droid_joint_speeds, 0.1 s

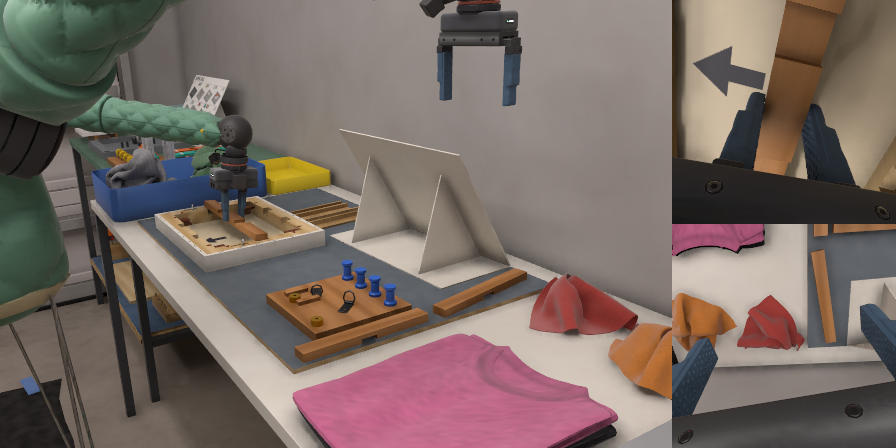R joints -26 127 26 107 120 -76 30, 704 -458 409, 0 0 -100, 0 100 0, 110. L joints 73 56 -87 110 -99 87 134, 695 289 65, -10 3 -99, 98 -17 -10, 30. Torso joints 689. Base. Camera -107 -1094 530, 61 74 -30, 76 -64 -4

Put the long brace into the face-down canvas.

[0.00, 0.00, 0.00, 0.00, 0.00, 0.00, 0.00, 0.00, -0.01, 0.00, 0.01, -0.03, 0.03, -0.01, -0.03, 1.00, 0.000, 0.000, 0.000, 0.00]
